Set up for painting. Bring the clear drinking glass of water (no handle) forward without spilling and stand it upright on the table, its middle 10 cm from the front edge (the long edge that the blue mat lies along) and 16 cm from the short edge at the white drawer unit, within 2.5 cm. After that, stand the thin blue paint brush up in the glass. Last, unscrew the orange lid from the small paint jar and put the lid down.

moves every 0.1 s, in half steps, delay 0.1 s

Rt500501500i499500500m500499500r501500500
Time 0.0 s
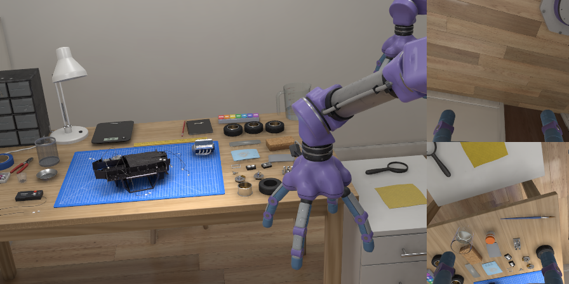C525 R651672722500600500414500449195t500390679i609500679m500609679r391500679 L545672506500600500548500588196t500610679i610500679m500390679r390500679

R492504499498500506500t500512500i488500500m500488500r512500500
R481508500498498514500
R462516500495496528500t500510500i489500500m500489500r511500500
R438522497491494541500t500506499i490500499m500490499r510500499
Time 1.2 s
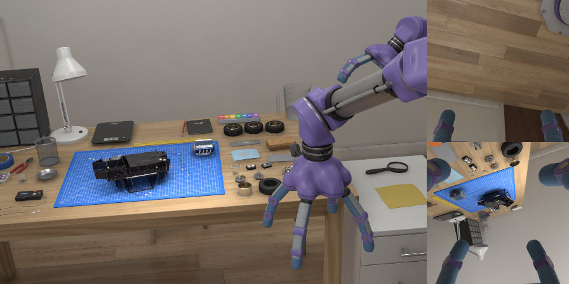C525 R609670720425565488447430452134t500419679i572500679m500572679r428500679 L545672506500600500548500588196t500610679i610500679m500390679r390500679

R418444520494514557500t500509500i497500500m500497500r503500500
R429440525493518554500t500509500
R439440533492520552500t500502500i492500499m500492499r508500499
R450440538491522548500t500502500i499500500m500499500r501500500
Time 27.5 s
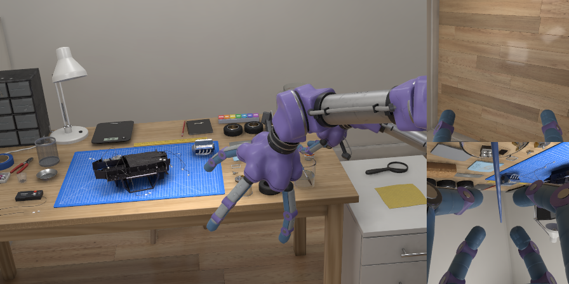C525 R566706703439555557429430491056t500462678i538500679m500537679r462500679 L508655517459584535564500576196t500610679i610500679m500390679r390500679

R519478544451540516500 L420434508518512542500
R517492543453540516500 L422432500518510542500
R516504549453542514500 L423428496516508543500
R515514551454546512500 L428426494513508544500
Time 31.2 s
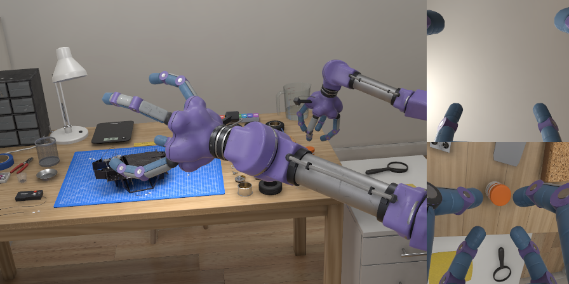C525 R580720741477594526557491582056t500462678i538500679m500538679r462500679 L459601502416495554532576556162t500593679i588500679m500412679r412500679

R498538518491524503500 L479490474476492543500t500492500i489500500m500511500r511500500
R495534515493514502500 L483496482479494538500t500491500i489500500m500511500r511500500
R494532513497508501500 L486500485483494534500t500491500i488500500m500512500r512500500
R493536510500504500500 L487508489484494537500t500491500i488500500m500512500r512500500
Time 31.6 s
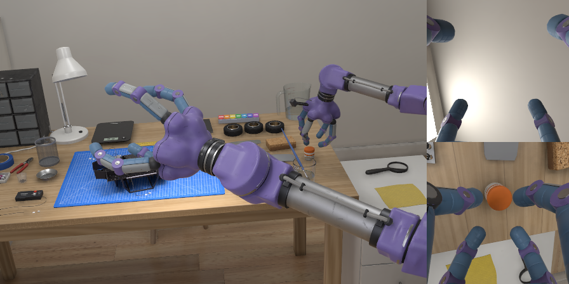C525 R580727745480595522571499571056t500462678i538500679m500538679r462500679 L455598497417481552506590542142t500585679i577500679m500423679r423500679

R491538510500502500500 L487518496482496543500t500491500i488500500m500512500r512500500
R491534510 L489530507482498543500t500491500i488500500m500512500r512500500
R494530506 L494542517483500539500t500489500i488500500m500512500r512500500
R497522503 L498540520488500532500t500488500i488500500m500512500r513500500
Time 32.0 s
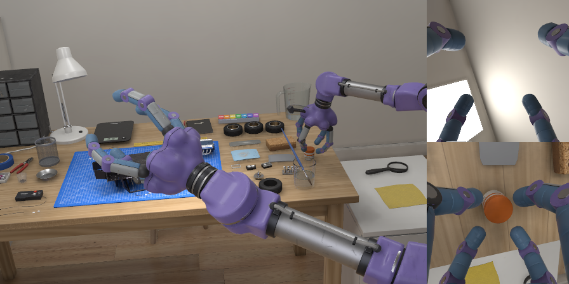C525 R578736747481596521573500569056t500462678i538500679m500538679r462500679 L453601495424464554475593527114t500572679i562500679m500438679r438500679

R497514501 L498530520493500521500t500488500i487500500m500513500r513500500
R499508502 L500516513496500511500t500488500i487500500m500513500r513500500
Lt500487500i487500500m500513500r513500500
Lt500487500i494500500m500506500r506500500
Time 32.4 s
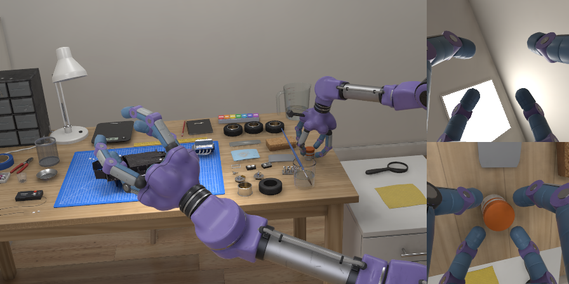C525 R578739748480596521573500569056t500462678i538500679m500538679r462500679 L453607500431455557459589521085t500557679i547500679m500453679r453500679

L500500500t500487500i495500500m500505500r505500500
Lt500497499i497500499m500503499r503500499
Lt500496498i491500497m500509497r509500497
Rt500504502m500497501 Lt500498499i498500499m500502499r502500499
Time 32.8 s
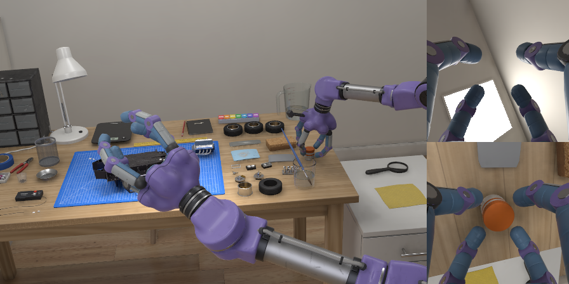C525 R578739748480596521573500569056t500462678i538500679m500538679r462500679 L453608500431455557459589521062t500543679i539500679m500461679r461500679

Lt500492499i493500498m500507498r507500498
Lt500489497i489500496m500511496r511500496
Rt500506500m500497501 Lt500489496i485500494m500515494r515500494
Rt500507500m500497501 Lt500501501i507500502m500493502r493500502
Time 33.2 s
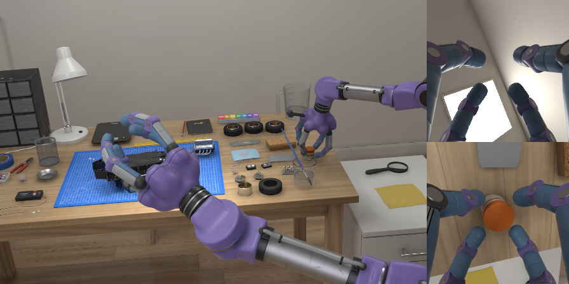C525 R578739748480596521573500569050t500466680i538500679m500535680r462500679 L453608499431455557459589521048t500536677i531500677m500469677r469500677

Rt500507499m500497501 Lt500505503
Rt500505499m500497501 Li513500505m500487505
Rt500503499m500497501
Rm500497500
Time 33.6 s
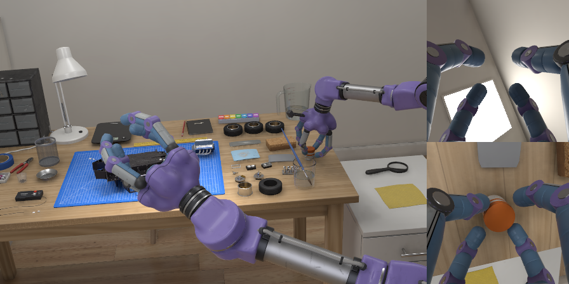C525 R578739748480596521573500569040t500473680i538500679m500532681r462500679 L453608499431455557459589521054t500537678i536500678m500464678r464500678

Rm500497501
Rt500501499m500497500
Rt500502499m500497500
Rt500503498m501497500
Rt500504498m501497500
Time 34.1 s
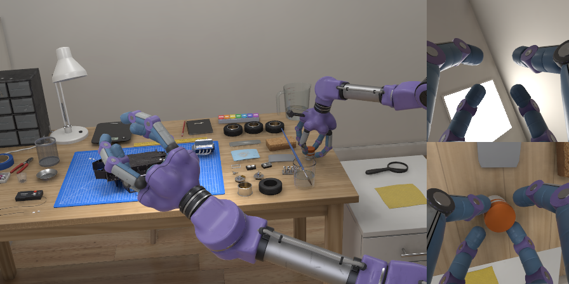C525 R578739748480596521573500569036t500474679i538500679m500530682r462500679 L453608499431455557459589521055t500537678i537500679m500463679r462500678

R501498498
R501492498
R503482497t500503500
R504470495t500501501
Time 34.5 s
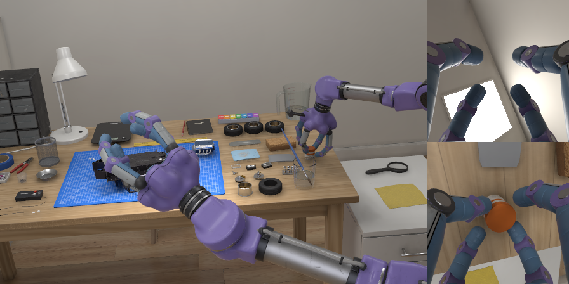C525 R578738748480596521573500569035t500476678i538500679m501531684r462500679 L453608499431455557459589521055t500537678i537500679m500463679r462500678

R506462496
R506462496
R506466496
R504478495
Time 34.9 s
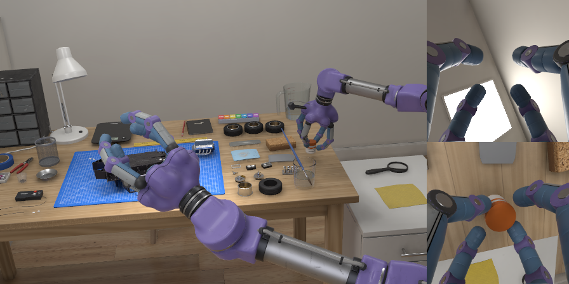C525 R579731747480596522573500569036t500475680i538500679m501530683r462500679 L453608499431455557459589521055t500537678i537500679m500463679r462500678

R501486498
hold
hold
hold
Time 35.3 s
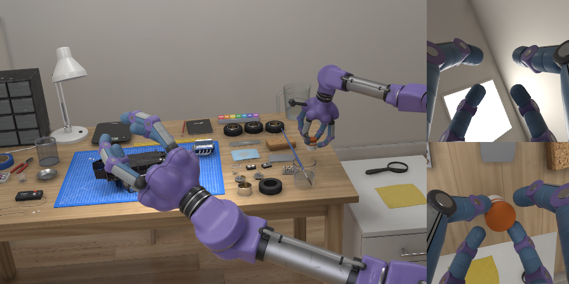C525 R579728746480596521573500569036t500475680i538500679m501530683r462500679 L453608499431455557459589521055t500537678i537500679m500463679r462500678

R494486494498496499500 L501510509499502504500
R485470487496490499500 L502524520497502510500
R473446474492482498500 L505542537496504518500
R465428466490476497500 L509554551495506522500
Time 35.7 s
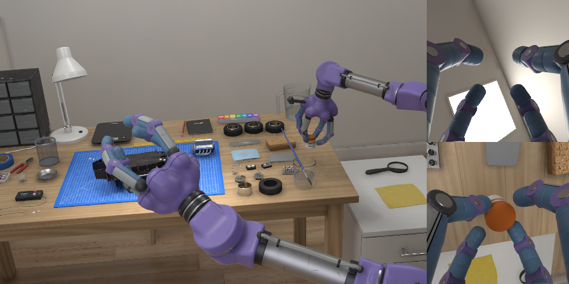C525 R577724744480596518569501572036t500475680i538500679m501530683r462500679 L453611502434453559455587520055t500537678i537500679m500463679r462500678

R460416460489472496500 L511560563495508522500
R462414456489468496500 L516558568498508520500
R462412454490466499500 L520558574500508519500
R465410453492466499500 L523558577501510517500
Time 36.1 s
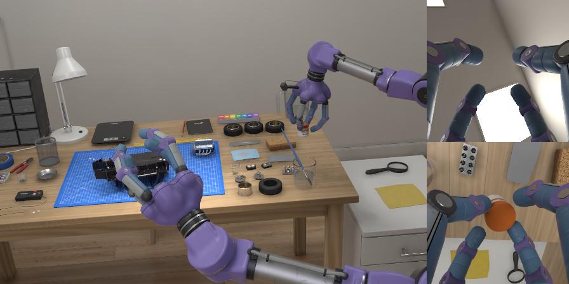C525 R569706735479597507552505585036t500475680i538500679m501530683r462500679 L457623516446444563443579521055t500537678i537500679m500463679r462500678

R465410451492464499500 L527554578501512515500
R464414448492462499500 L529550579502512513500
R467418447493462502500 L531544579505512512500
R467418445493462502500 L532540577505512510500
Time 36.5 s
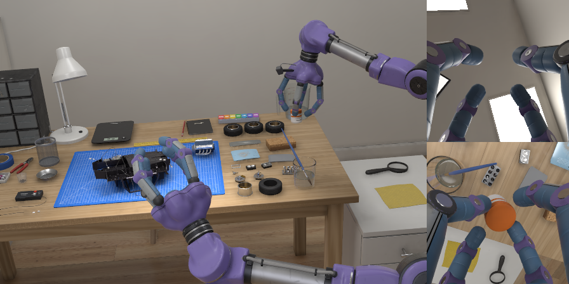C525 R562687724478597497527509596035t500475680i538500679m501530683r462500679 L463634533457438565436572527055t500537678i537500679m500463679r462500678

R467422441495462503500 L536536579505512510500
R466424436494460504500 L537534579507512511500
R465430434496460507500 L543532581507514511500
R463432431496460507500 L546528584507514511500
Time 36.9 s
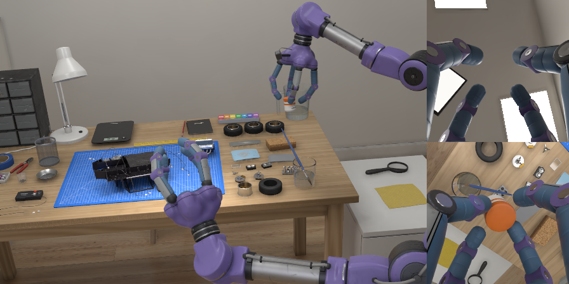C525 R555671711477597488498512599035t500475680i538500679m501530683r462500679 L472642551468431565433565536055t500537678i537500679m500463679r462500678

R463436425496460507500 L550526586510514509500
R464438423495460509500 L554524587512514508500
R463444421495460509500 L558520586512516508500
R464448417494460511500 L562516587512516508500
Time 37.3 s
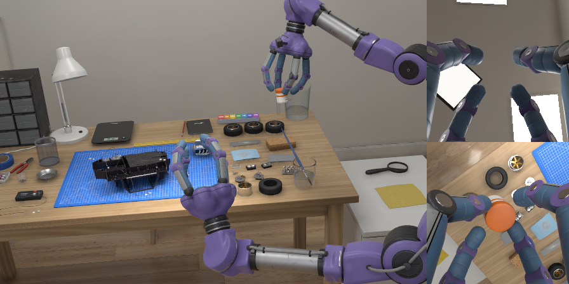C525 R547657695476595479468513594035t500475680i538500679m501530683r462500679 L483647569479424562434557548055t500537678i537500679m500463679r462500678

R463450412494462511500 L567512587514516509500
R467456414494464511500 L571508586515518507500
R468458410494466513500 L572506584515518505500
R471462409494466513500 L574502583517518506500
